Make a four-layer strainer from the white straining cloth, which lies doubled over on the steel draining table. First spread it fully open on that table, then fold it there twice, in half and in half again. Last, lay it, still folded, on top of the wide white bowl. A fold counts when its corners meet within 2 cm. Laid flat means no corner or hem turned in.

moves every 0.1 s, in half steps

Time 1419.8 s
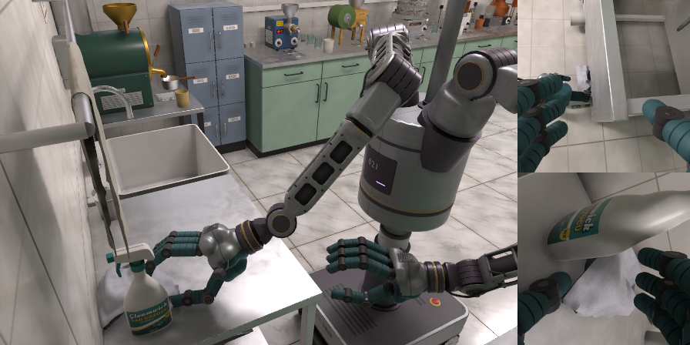C531 R441689424413547485450416523091t500439732i537558735m500558735r463559735e586571481 L558702441403517517517599497109t500570732i537432735m500432735r463433735e705598399

hold
hold
hold
R497494503
R496494505
hold
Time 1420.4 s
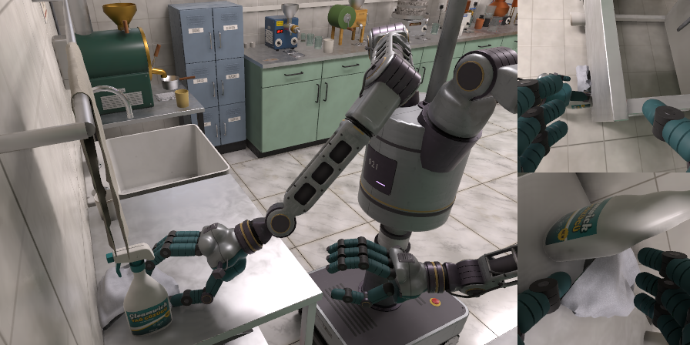C531 R440688424413547485451416523091t500439732i537558735m500558735r463559735e585571481 L558702441403517517517599497109t500570732i537432735m500432735r463433735e704598399

hold
hold
R489496501
R476498500
R470500504
R473500503
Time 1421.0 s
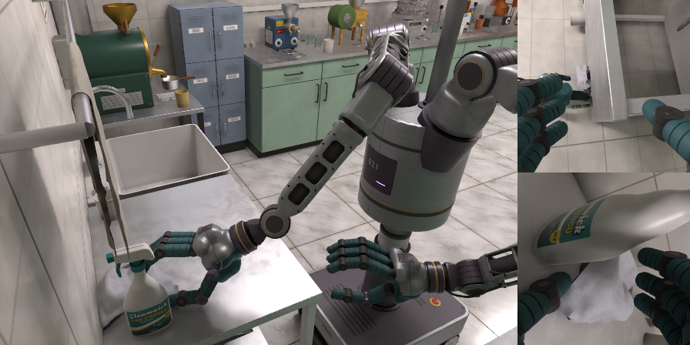C531 R436689424413547485451416523091t500439732i537558735m500558735r463559735e580572483 L558702441403517517517598497109t500570732i537432735m500432735r463433735e705598399

R478496504
R480494504
R482496506
R483498507
R486496507
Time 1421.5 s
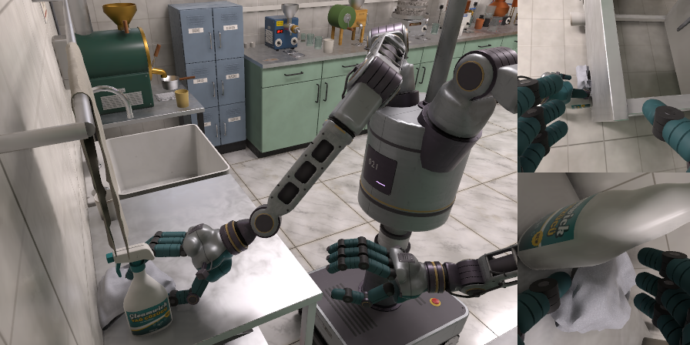C531 R430689425413547485451416523091t500439732i537558735m500558735r463559735e575573484 L558702441403517517517598497109t500570732i537432735m500432735r463433735e705598399

R489494506
R492496509
R495496512
R498496514e506508500
R500496516
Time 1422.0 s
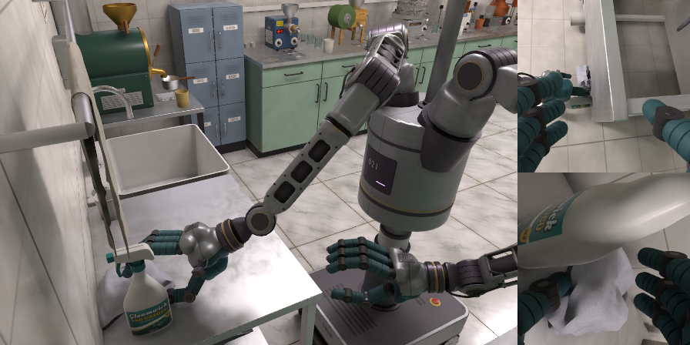C531 R428689426413547485450416523091t500439732i537558735m500558735r463559735e575574485 L558702441403517517517599497109t500570732i537432735m500432735r463433735e704598399

R504496517
R507496517
R504494514
hold
hold
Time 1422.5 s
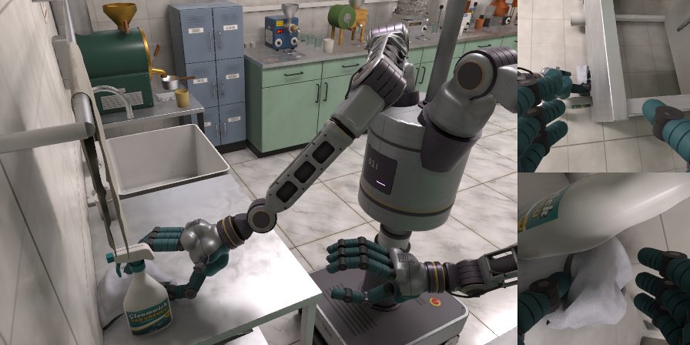C531 R428689429413547484450416523091t500439732i537558735m500558735r463559735e578574483 L558702441403517517517599497109t500570732i537432735m500432735r463433735e704598399

hold
hold
hold
R505496504
hold
hold
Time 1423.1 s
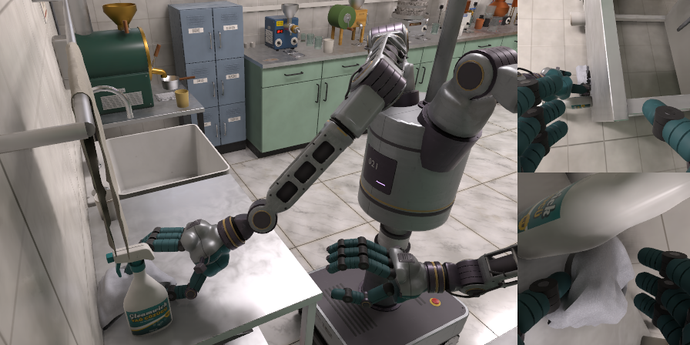C531 R429689429413547484451416523091t500439732i537558735m500558735r463559735e578574483 L558702441403517517517599497109t500570732i537432735m500432735r463433735e704598399

hold
R503496497
R505496491
R508494488
R508494491
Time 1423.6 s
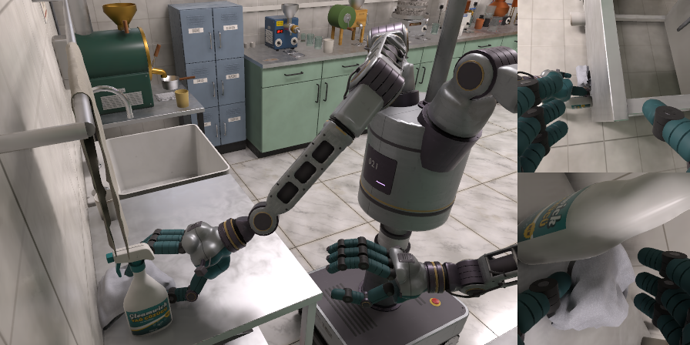C531 R429689426413547485451416523091t500439732i537558735m500558735r463559735e577574484 L558702441403517517517599497109t500570732i537432735m500432735r463433735e704598399

R509494489
R511494491
R519492493
R528492495
R533492499
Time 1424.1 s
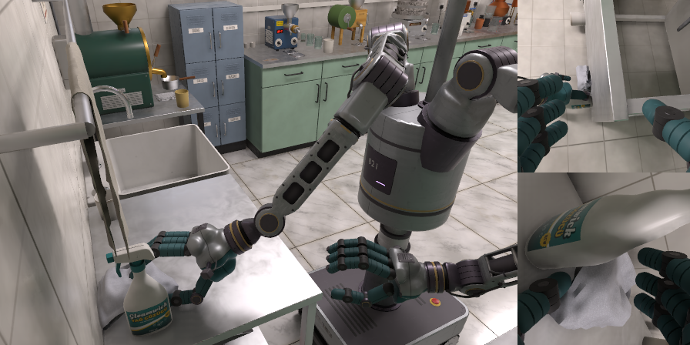C531 R434688424413547484451416523091t500439732i537558735m500558735r463559735e579572483 L558702441403517517517599497109t500570732i537432735m500432735r463433735e704598399

R530490505t500497500i500503500m500503500r500503500e523498491
R523486507501500498500t500496500i500504500m500505500r500504500
R516482509504498495500t500496500
R508472509509496489500
R505466512513494485500
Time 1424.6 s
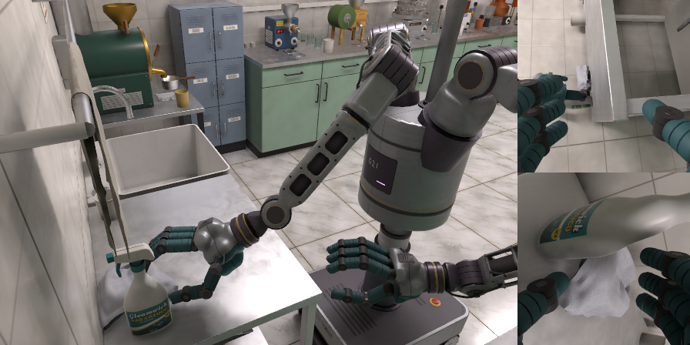C531 R439684425416551484447417518099t500435732i537562735m500563735r463562735e583566482 L558702441403517517517599497109t500570732i537432735m500432735r463433735e704598399

R502458513516492482500
R504462511517492478500
R501468508517492478500
R495476509516492479500
R491488511513492479500
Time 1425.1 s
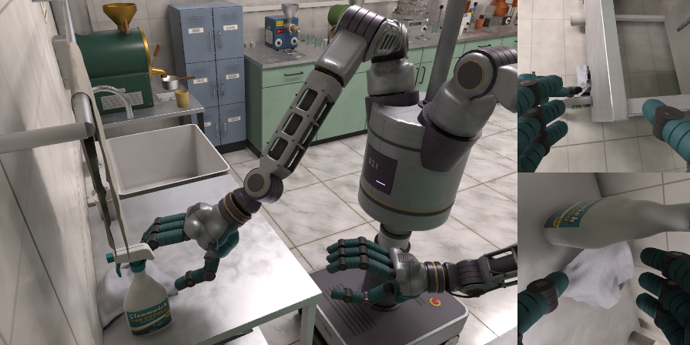C531 R439678427426566487433426501100t500435732i537562735m500563735r463562735e565545493 L558702441403517517517599497109t500570732i537432735m500432735r463433735e704598399

R488492511511490481500
R484496512510490482500
R480498514509490484500
R474502515507492485500
R473508516507492485500
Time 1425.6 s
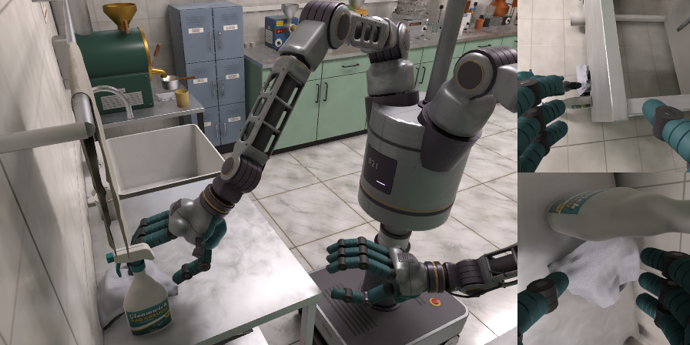C531 R435679429437577489424436488100t500435732i537562735m500563735r463562735e545541507 L558702441403517517517598497109t500570732i537432735m500432735r463433735e704598399

R481504510
R492498506
L503496503
hold
R500498503500500500500
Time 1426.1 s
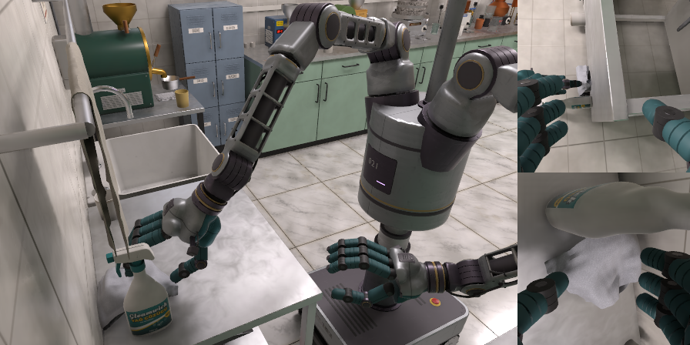C531 R433680430439579489422438486100t500435732i537562735m500563735r463562735e539543511 L558702441403517517517599497109t500570732i537432735m500432735r463433735e704598399

R490508502
R482518500
R480520499
R486520498
R494516500
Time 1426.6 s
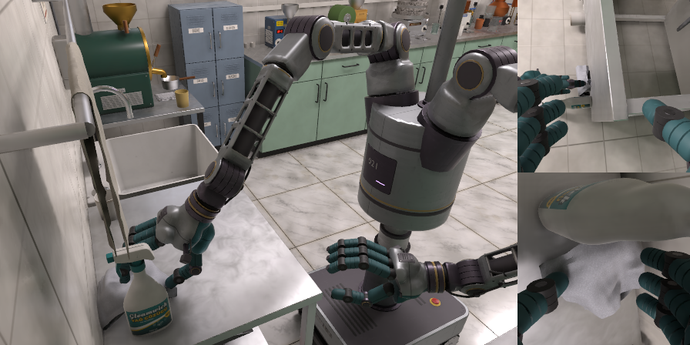C531 R429685429440579490422439486100t500435732i537562735m500563735r463562735e536550511 L558702441403517517517598497109t500570732i537432735m500432735r463433735e705598399

R500516503
R502516504
R502514504e506522490
R503512505
R506508502
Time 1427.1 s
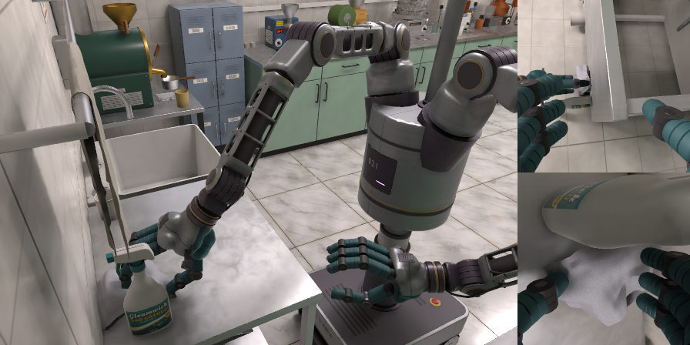C531 R429690429440579489422439486100t500435732i537562735m500563735r463562735e537554510 L558702441403517517517598497109t500570732i537432735m500432735r463433735e705598399

R505506504
R503504503
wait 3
Rt500498501
hold
R502498504
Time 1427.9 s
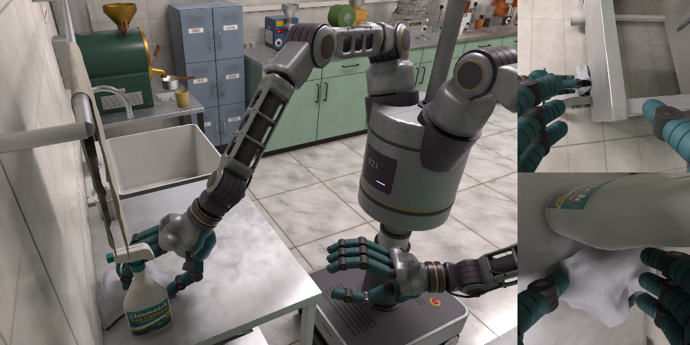C531 R429691429440579489422439486099t500436732i537562735m500563735r463562735e537555510 L558702441403517517517599497109t500570732i537432735m500432735r463433735e704598399

R506498508t500497500
R515498513
R521498516
R522500517
R521500518t500496500
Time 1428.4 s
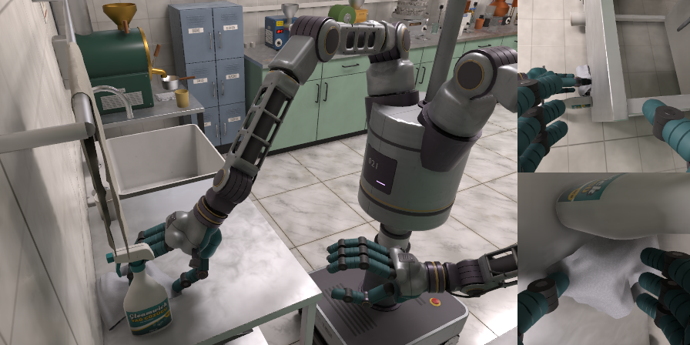C531 R433691432439579489422438486099t500436732i537562735m500563735r463562735e539551509 L558702441403517517517599497109t500570732i537432735m500432735r463433735e704598399

R521498518
R521498518
R520500517t500496500
R516500512t500496500
hold
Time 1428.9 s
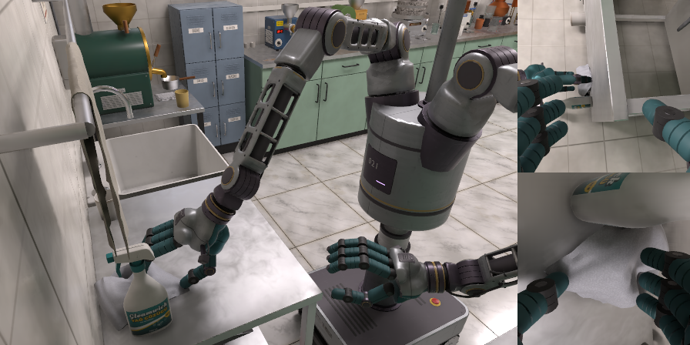C531 R438691435439579489423438486100t500435732i537562735m500563735r463562735e542546507 L558702441403517517517599497109t500570732i537432735m500432735r463433735e704598399

hold
hold
Rt500495501
hold
hold
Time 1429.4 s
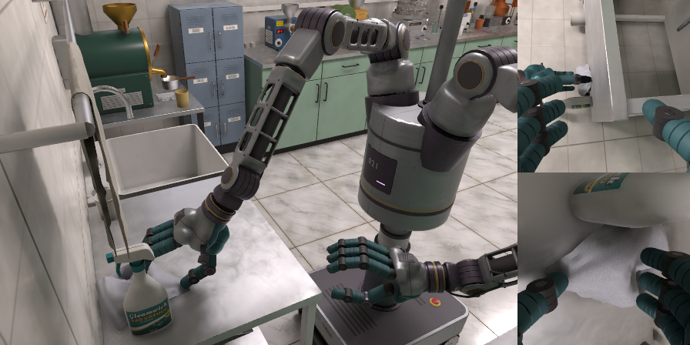C531 R438691435440579489422439486100t500435732i537562735m500563735r463562735e542546508 L558702441403517517517599497109t500570732i537432735m500432735r463433735e704598399

R505500512500498500500t500495500
R513500522500494500500
R519500530499492502500e525482487
R524500534499492502500t500496500e533482481
R525500535502492501500e534484479
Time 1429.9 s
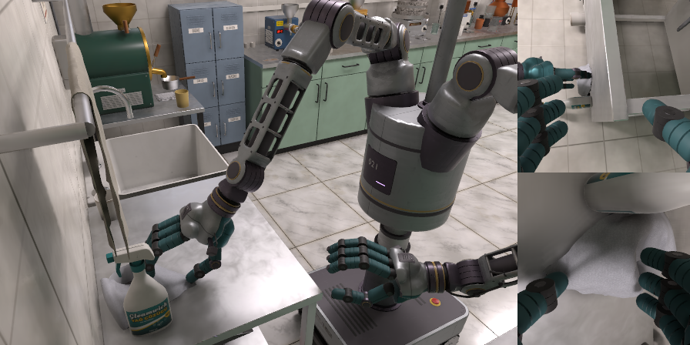C531 R441691440440579485423438482101t500434732i537562735m500563735r463562735e547540506 L558702441403517517517599497109t500570732i537432735m500432735r463433735e705598399

R524500534502492501500e537488476
R524502534502492501500e547494470
R527502536503492500500e573508452 L500498503
R528508541503494500500e607536429
R525504535e623562422
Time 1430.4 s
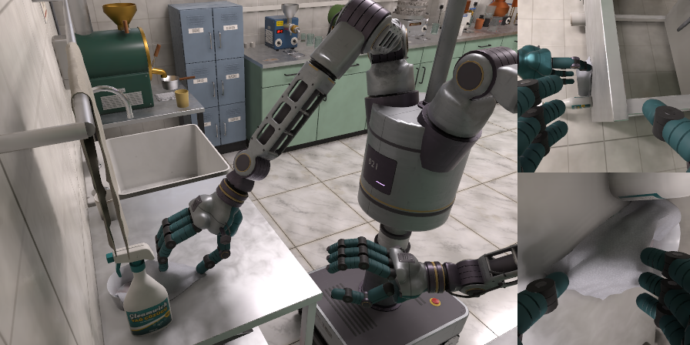C531 R448691448443579480424439476099t500436731i537562735m500563735r463562735e566539494 L558702441403517517517599497109t500570732i537432735m500432735r463433735e704598399

R519500530503498503500t500495501e609568436
R520500528503496503500e585562454
R524500537502494504500e573546468
R528500541502494504500e566546473
R530500542502494504500e562542477
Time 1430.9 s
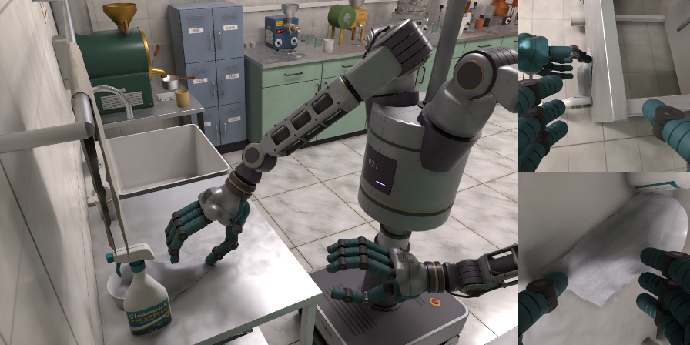C531 R454691455443579478426439472101t500434732i537562735m500563735r463562735e588552482 L558702441403517517517599497109t500570732i537432735m500432735r463433735e704598399

R531500540500494503500
R531500540500494503500
R533502542502492501500t500497500
R534502543502492501500
R525500535t500497500
